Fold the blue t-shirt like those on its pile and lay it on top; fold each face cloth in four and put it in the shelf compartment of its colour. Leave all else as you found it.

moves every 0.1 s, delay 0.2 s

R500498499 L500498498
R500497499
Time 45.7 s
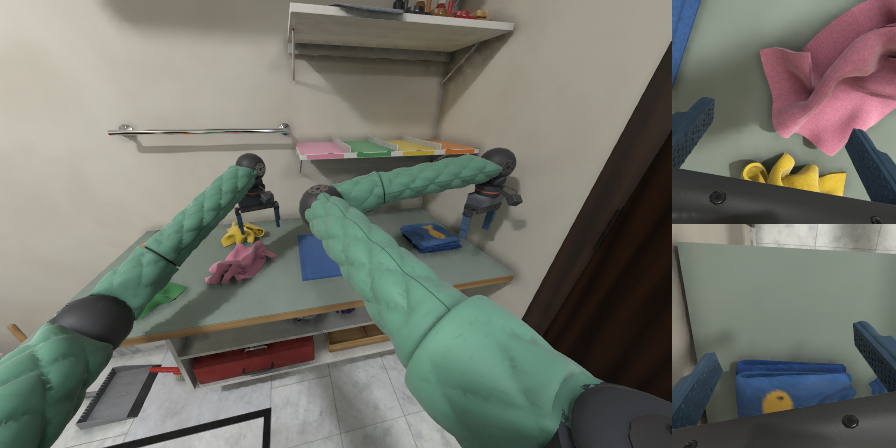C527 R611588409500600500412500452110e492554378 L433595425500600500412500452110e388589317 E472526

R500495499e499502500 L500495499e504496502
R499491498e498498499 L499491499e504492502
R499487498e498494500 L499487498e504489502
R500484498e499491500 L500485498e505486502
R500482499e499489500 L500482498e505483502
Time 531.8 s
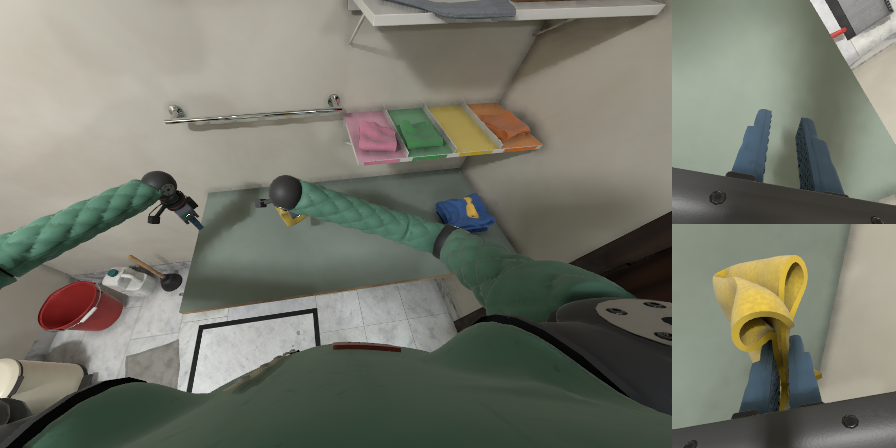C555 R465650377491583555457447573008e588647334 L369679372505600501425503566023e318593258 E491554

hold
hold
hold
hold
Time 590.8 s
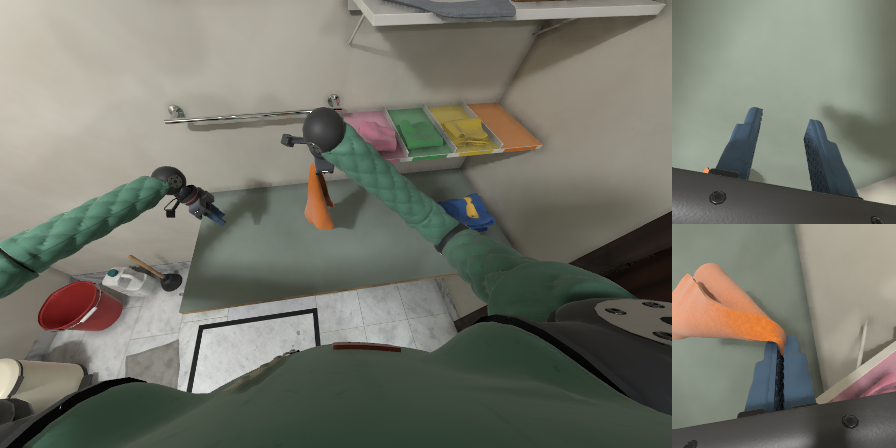C555 R489613386491583554488445583003e591645335 L395673375540592500460517590037e322599262 E491554

L532490502503510487500
L531490502503510487500
L532490502503510486500
L532491503503510486500
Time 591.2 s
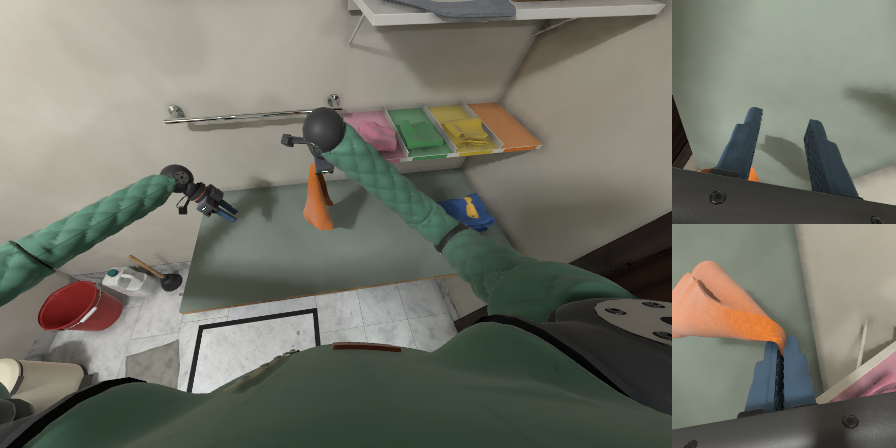C555 R489613386491584554488445583003e591645335 L407670377555583497477519596037e324603265 E491554

L533491503503510487500
L532491503503510487500
L534491502503510487500
L536490502504509487500e520519518
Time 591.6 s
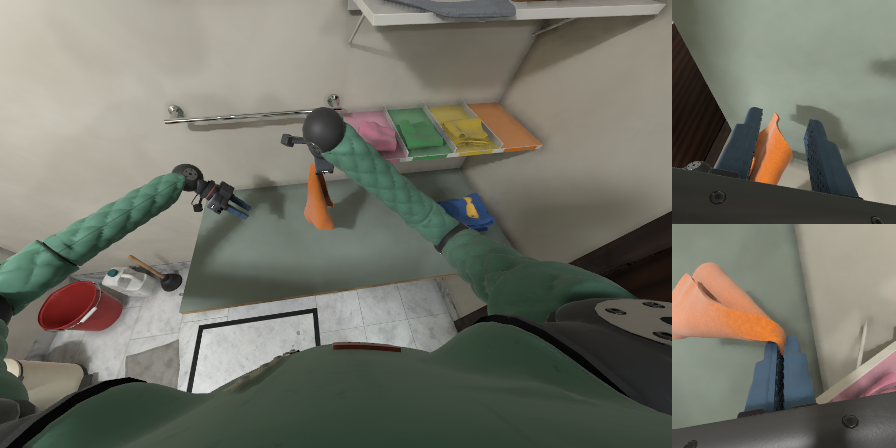C555 R489613386491584554488445583003e591645335 L420666378569571491495517598037e330610270 E491554

L539489501504509486500
L540489500504509486500
L542490499503508486500
L541491500503507487500
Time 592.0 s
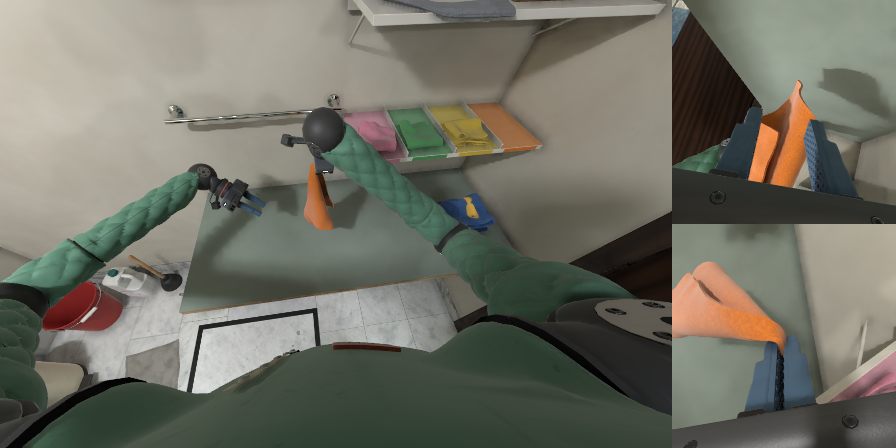C555 R489614386491584554488445583003e591645335 L435663380580558484512511599037e336618275 E491554

L538493499503506488500e525520517
L531495498503505490500
L522496498502504493500
L512497499
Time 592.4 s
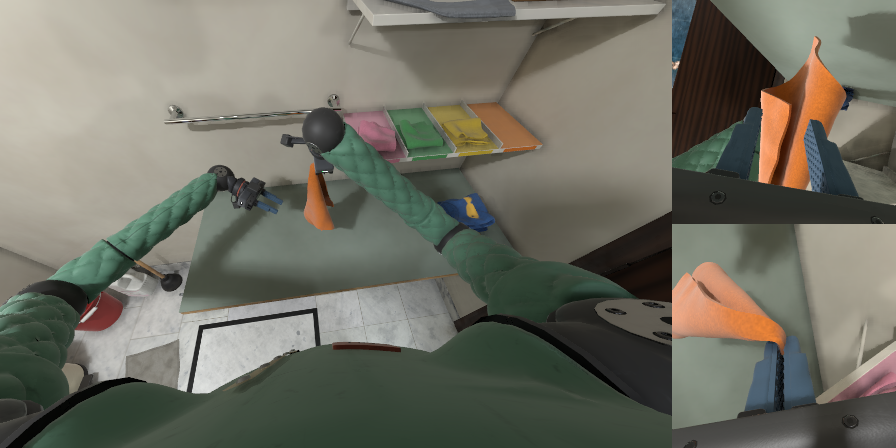C555 R489614385491584554488445583003e591645335 L451660380588543477524503597037e345627280 E491554

hold
hold
hold
hold
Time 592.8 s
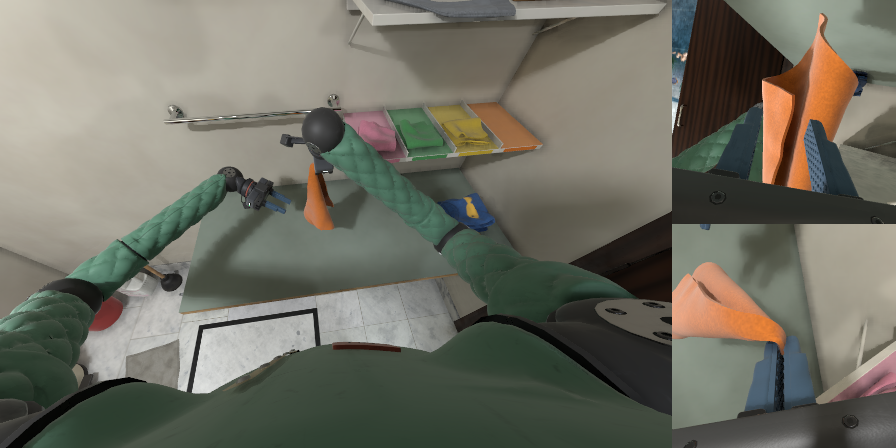C555 R489613385491583554488445583003e591645335 L457659380589537475528500596037e349630282 E491554

hold
L505499499500502499490
L509500499500504498500
L514502500499506498500
L517503500499508498500
L519503500499508498500
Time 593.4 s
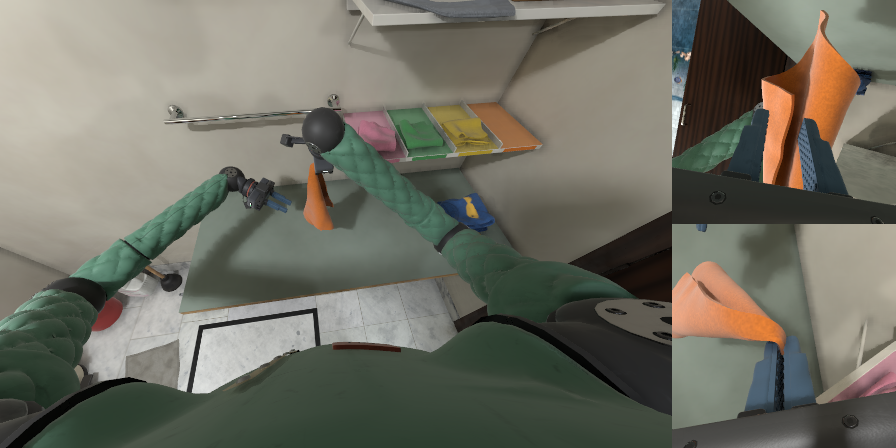C555 R489613386491584554488445583003e591645335 L459660380589536471531500595027e352631285 E491554

L518503499499508498500
L517503496499506498500
L518503493500505498500
L517503491500504499500e513503511
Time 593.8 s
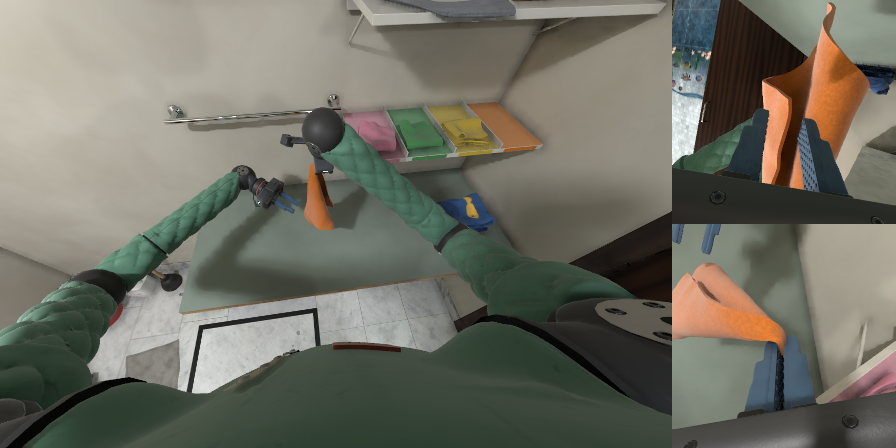C555 R489614385491584554488445583003e590645335 L465662380586532461542500591027e359634291 E491554

L517503491500504500500
L515503492
L514504492
L511503494
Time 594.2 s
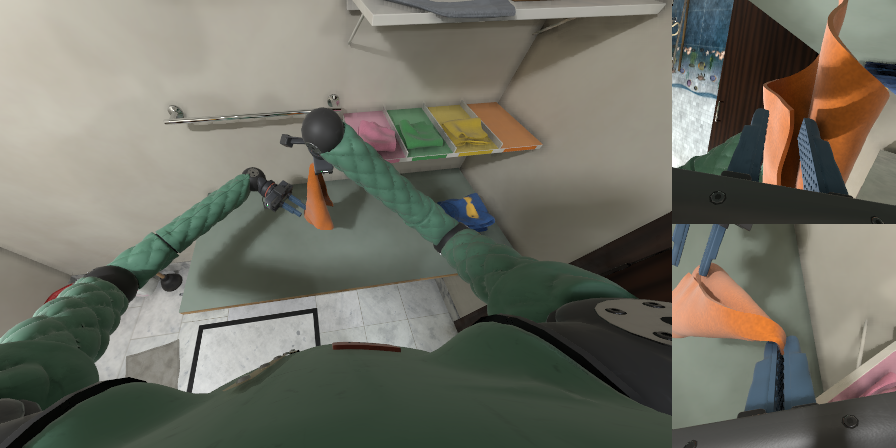C555 R489614385491583554488445583003e590645335 L471663377584531456546500589027e362635293 E491554

L508501495
hold
L502499497
hold
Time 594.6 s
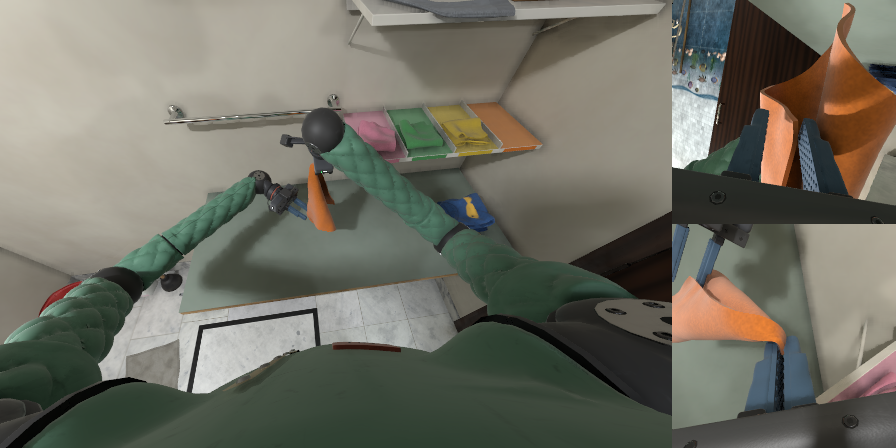C555 R489614385491584554488445583003e590645335 L476665375584531455547500588027e363637292 E491554

L501499499
hold
hold
hold
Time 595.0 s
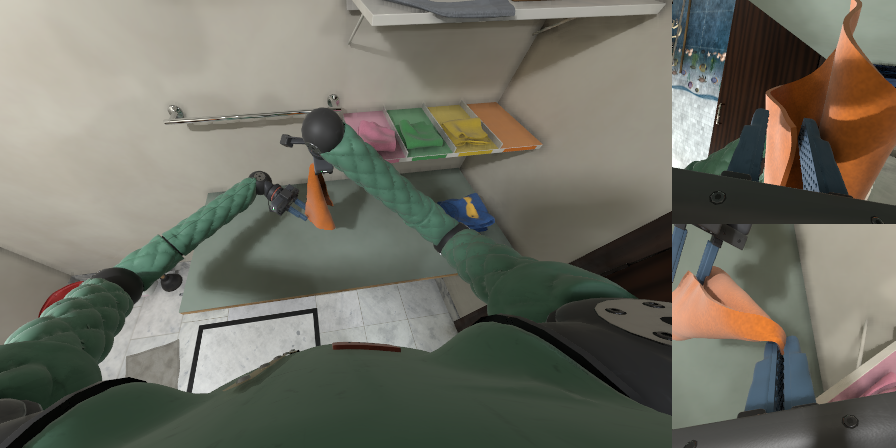C555 R489614385491584554488445583003e590645335 L476665375584531456547500588027e363637292 E491554

hold
hold
hold
hold
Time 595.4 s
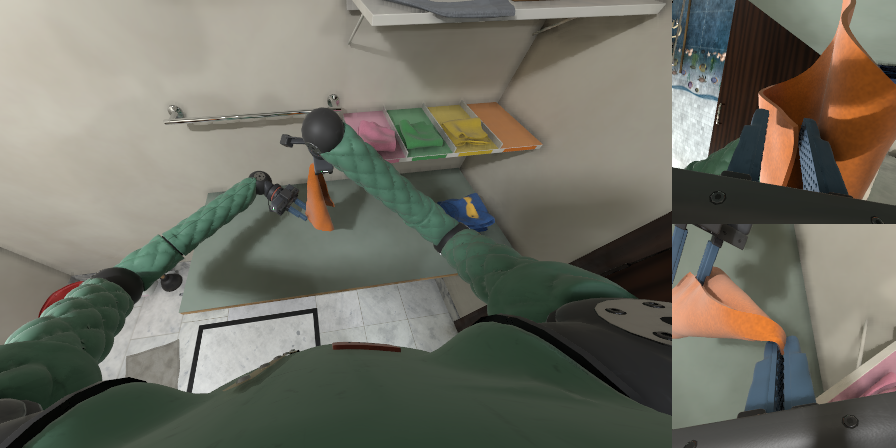C555 R489614385491584554488445583003e590645335 L476665375584531456547500588027e363637292 E491554

hold
hold
hold
hold
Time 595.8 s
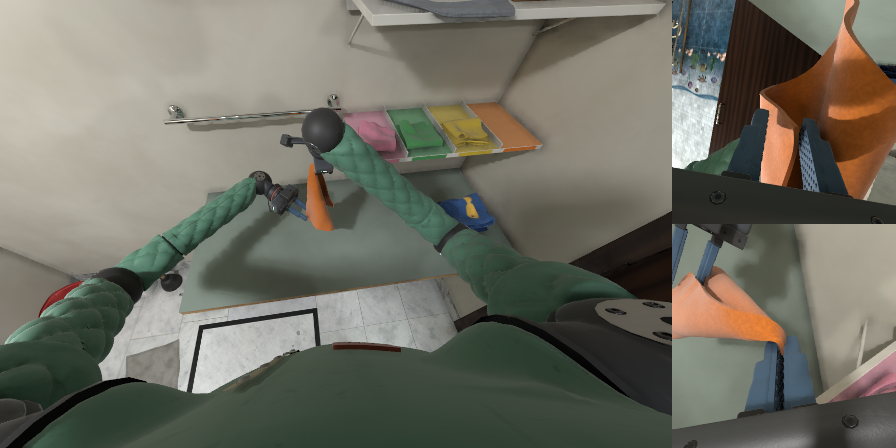C555 R489614385491584554488445583003e590645335 L476665375584531456547500588027e363637292 E491554

hold
hold
hold
hold
